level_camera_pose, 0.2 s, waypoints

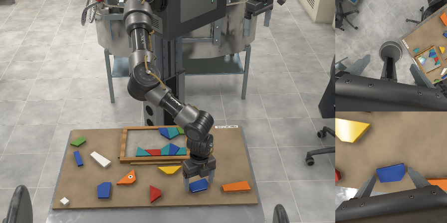R 88 1138 1036, 0 100 0, 92 0 40, 89. L 336 735 1486, 0 100 0, -75 0 -66, 110. Base. Camera 1172, -1 61 79, 100 2 0
R522785509500600500592500540089 L584684621500600500425500434110 B500500500

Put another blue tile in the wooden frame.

R522785509500600500592500540049 L584684622
